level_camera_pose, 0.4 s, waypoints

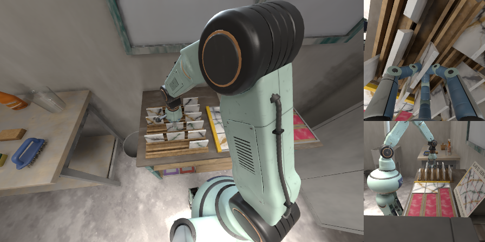R -42 604 369, 0 100 0, -11 0 99, 4, tips 0 -14 146, 6 6 142, -6 6 142. Base. Head -6 57. Camera 710, 0 84 54, 100 0 0
R489651342500600500489500599004t500500500i500500500m500500500 B500500500 E500500

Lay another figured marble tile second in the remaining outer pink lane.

R492625343499600500494500600011t500523487i481486484m520486484 E501500
